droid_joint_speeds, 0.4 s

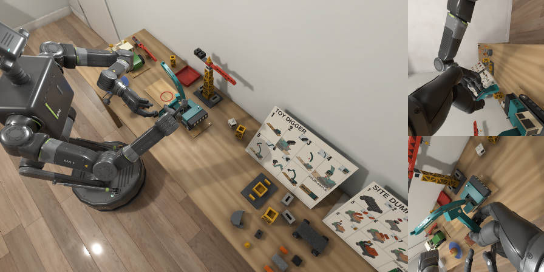R joints 70 13 -32 65 79 -97 80, 563 -4 253, -46 84 -29, 57 3 -82, 18, tips 15 30 124, 24 64 125, 7 64 125, -11 43 56, -22 41 51. L joints 66 23 -62 127 19 -79 -5, 486 -11 259, 80 14 -58, -27 95 -14, 40, tips 15 -19 124, 24 -74 126, 6 -74 125, -10 -40 66, -21 -39 59. Torso joints 255. Base. Camera 707 -659 1138, 2 49 -87, 100 -3 0

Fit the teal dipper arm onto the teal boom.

[0.05, -0.01, -0.07, -0.06, 0.05, 0.05, 0.01, 0.97, 0.000, 0.000, 0.000, 0.000, 0.000, 0.000, 0.000, 0.000, 0.000, 0.000, 0.000, 0.000, 0.000, 0.000, 0.000, -0.01, 0.00, 0.00, 0.00, -0.01, 0.00, 0.00, 0.58, 0.000, 0.000, 0.000, 0.000, 0.000, 0.000, 0.000, 0.000, 0.000, 0.000, 0.000, 0.000, 0.000, 0.000, 0.000, 0.001, 0.000, 0.000, 0.000]
